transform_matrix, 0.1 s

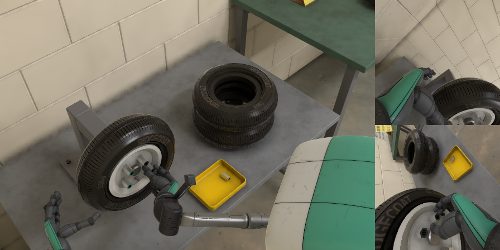R 580 -87 256, 99 -16 0, -10 -64 -76, 29, tips 14 25 124, 23 69 126, 6 69 126, -10 40 66, -21 39 59. L 646 126 274, 19 -98 -1, -98 -19 1, 96, tips 15 21 118, 21 -115 119, 4 -115 120, -13 -116 117, -28 -113 96. Base. Camera 25 358 1208, 45 -50 -74, -77 -64 -4
right matrix: -0.121 -0.105 0.987 0.580 -0.749 -0.643 -0.160 -0.087 0.652 -0.758 -0.001 0.256; gripper: 0.029; thumb: 0.014 0.025 0.124; index: 0.023 0.069 0.126; middle: 0.006 0.069 0.126; ring: -0.010 0.040 0.066; little: -0.021 0.039 0.059
left matrix: 0.013 -0.982 0.189 0.646 -0.007 -0.189 -0.982 0.126 1.000 0.011 -0.009 0.274; gripper: 0.096; thumb: 0.015 0.021 0.118; index: 0.021 -0.115 0.119; middle: 0.004 -0.115 0.120; ring: -0.013 -0.116 0.117; little: -0.028 -0.113 0.096
base: 0.000 0.000 0.000

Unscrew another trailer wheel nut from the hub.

right matrix: -0.155 -0.032 0.987 0.580 -0.975 -0.159 -0.158 -0.088 0.162 -0.987 -0.007 0.255; gripper: 0.020; thumb: 0.015 0.028 0.125; index: 0.023 0.062 0.125; middle: 0.006 0.064 0.126; ring: -0.010 0.040 0.065
left matrix: 0.012 -0.982 0.190 0.646 -0.008 -0.190 -0.982 0.126 1.000 0.011 -0.010 0.275; thumb: 0.015 0.020 0.118; index: 0.021 -0.114 0.119; ring: -0.013 -0.115 0.117; little: -0.028 -0.112 0.097
